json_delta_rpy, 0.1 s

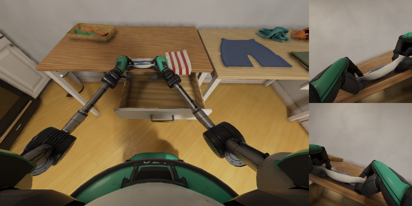R 687 14 856, 60 52 -61, 71 0 70, 0, tips 16 34 124, 17 49 125, 6 45 63, -10 43 56, -22 42 51. L 690 144 853, 66 -37 -65, -70 -1 -71, 2, tips 15 -30 125, 18 -49 125, 6 -45 64, -11 -43 57, -22 -42 52. Base. Head 0 52. Camera 121 0 1294, 52 0 -85, 0 -100 0

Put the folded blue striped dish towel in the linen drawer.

{"right": {"position": {"x": -2.8, "y": -1.8, "z": 6.4}, "rotation": {"roll": 0.0, "pitch": 0.5, "yaw": 0.0}}, "left": {"position": {"x": -3.9, "y": -0.8, "z": 7.3}, "rotation": {"roll": 0.5, "pitch": 0.5, "yaw": 0.0}, "grip": 0.00}}
